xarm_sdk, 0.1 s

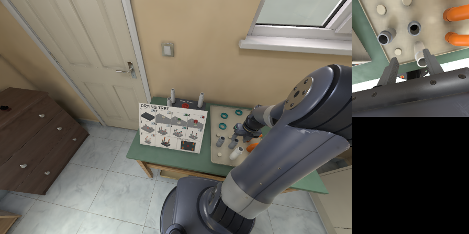R 395 -132 174, 2 0 -100, 0 -100 0, 52. Base. Head 10 51. Camera 16 166 769, 63 11 -77, 17 -99 0
arm.set_servo_cartesian([394.6, -131.6, 174.1, -179.8, -1.3, 0.0])
arm.set_gripper_position(402)
base.move(0.0, 0.0, 0.0)
head.move(9.7, 50.6)

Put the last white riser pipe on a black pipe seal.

arm.set_servo_cartesian([365.6, -150.2, 162.7, -179.9, -0.3, 0.0])
base.move(0.0, 0.1, 0.0)
